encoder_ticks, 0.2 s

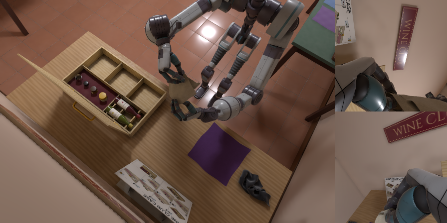R joints 89 22 -21 91 68 -85 54, 820 -43 1352, -9 78 -62, 99 12 0, 0, tips 19 44 154, 30 60 154, 6 61 154. L joints 58 13 -24 86 135 -22 16, 855 -20 1211, -2 -80 60, -100 3 0, 0, tips 22 -50 152, 30 -69 154, 6 -68 153. Torso joints 479. Base. Camera 1327 168 2197, -37 -18 -91, -59 81 8
3056,2296,1814,3089,2820,1081,2665,0,19,44,154,30,60,154,6,61,154,2707,2197,1776,3028,3584,1796,2227,0,22,-50,152,30,-69,154,6,-68,153,479,0,0,2048

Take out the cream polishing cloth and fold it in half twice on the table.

3044,2299,1825,3090,2826,1090,2660,0,22,62,148,29,52,151,7,57,152,2735,2255,1729,3044,3566,1820,2267,0,23,-59,149,30,-61,151,6,-67,153,480,0,0,2048
